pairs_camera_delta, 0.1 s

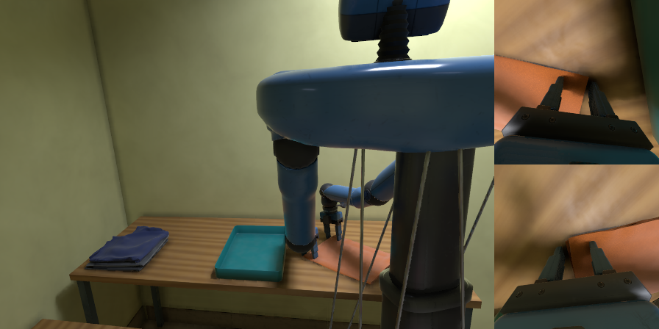R 410 342 1458, 16 98 14, 67 0 -75, 48. L 269 386 1328, 18 97 16, -66 0 75, 48. Base. Camera 746, -7 -96 -25

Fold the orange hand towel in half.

R: position x=+2 y=+4 z=-2 rotation rx=-1.6 ry=+0.4 rz=-1.2 grip=-13 | L: position x=+2 y=+4 z=+0 rotation rx=-1.6 ry=+0.4 rz=-1.2 grip=-13 | base forward=+0 left=+0 turn_left=+0.0
